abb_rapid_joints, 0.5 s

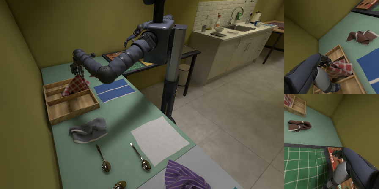R joints 45 97 -57 134 63 -46 38, 409 -343 211, 0 0 -100, 98 22 0, 96, tips 15 -12 123, 21 106 124, 4 107 125, -13 107 122, -28 105 102. L joints 49 68 -50 105 73 -57 0, 545 331 191, 3 6 -100, -86 51 0, 67, tips 15 -6 124, 21 -88 126, 4 -87 125, -13 -88 122, -27 -90 109. Torso joints 749. Base. Camera -186 1068 732, 24 -75 -61, -95 -32 2
T_ROB_R: MoveAbsJ [44.5,96.9,-57.0,134.0,62.5,-46.0,37.6], vmax, fine, tool0;
T_ROB_R: g_MoveTo 96.0;
T_ROB_R: Set_thumb [15.0,-12.5,122.9];
T_ROB_R: Set_index [21.1,105.5,124.3];
T_ROB_R: Set_middle [4.2,106.5,125.0];
T_ROB_R: Set_ring [-12.5,106.7,121.6];
T_ROB_R: Set_little [-28.2,104.5,102.1];
T_ROB_L: MoveAbsJ [48.5,68.4,-49.9,104.7,72.9,-57.4,-0.2], vmax, fine, tool0;
T_ROB_L: g_MoveTo 66.7;
T_ROB_L: Set_thumb [14.7,-5.8,124.4];
T_ROB_L: Set_index [20.8,-87.7,125.7];
T_ROB_L: Set_middle [3.8,-87.1,124.7];
T_ROB_L: Set_ring [-12.7,-88.0,121.8];
T_ROB_L: Set_little [-27.4,-89.5,109.1];
Set_torso [749.5];
Set_base [0.0,0.0,0.0];

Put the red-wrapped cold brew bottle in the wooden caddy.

T_ROB_R: MoveAbsJ [44.5,96.8,-57.0,133.9,62.5,-46.1,37.6], vmax, fine, tool0;
T_ROB_R: Set_thumb [15.9,-12.2,122.9];
T_ROB_R: Set_index [21.1,106.1,123.8];
T_ROB_R: Set_middle [4.1,106.3,125.0];
T_ROB_R: Set_ring [-12.5,107.3,121.3];
T_ROB_R: Set_little [-28.0,104.9,101.6];
T_ROB_L: MoveAbsJ [41.1,82.8,-48.5,124.2,66.3,-52.8,24.8], vmax, fine, tool0;
T_ROB_L: g_MoveTo 66.5;
T_ROB_L: Set_thumb [14.4,-5.2,124.3];
T_ROB_L: Set_index [20.8,-87.6,125.7];
T_ROB_L: Set_middle [3.7,-87.2,125.0];
T_ROB_L: Set_ring [-12.7,-88.7,121.1];
T_ROB_L: Set_little [-27.4,-88.6,109.4];
Set_base [0.2,0.0,0.0];
